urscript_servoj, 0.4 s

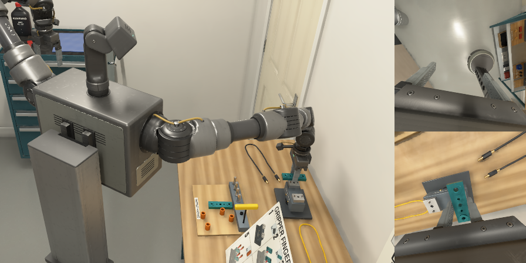R joints 90 41 -125 51 -62 22 -14, 594 -530 124, -1 0 -100, 87 49 0, 31. L joints 1 137 -7 116 -60 38 124, 346 530 446, 0 0 -100, 0 -100 0, 110. Torso joints 926. Base. Camera -740 -729 1201, 74 37 -57, 48 -87 6
servoj([1.5767, 0.7164, -2.1809, 0.8844, -1.0851, 0.3776, -0.2495]) # right
rq_move(183) # right
servoj([0.0113, 2.3879, -0.1213, 2.0298, -1.0529, 0.6709, 2.1570]) # left
rq_move(0) # left
set_torso([0.926])
set_base([0.000, 0.000, 0.0000])

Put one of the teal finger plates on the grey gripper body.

servoj([1.5531, 0.6995, -2.1578, 0.8156, -1.1020, 0.3863, -0.3004]) # right
rq_move(254) # right
servoj([0.0097, 2.3855, -0.1218, 2.0313, -1.0517, 0.6676, 2.1584]) # left
set_torso([0.927])
set_base([0.000, 0.000, -0.0002])
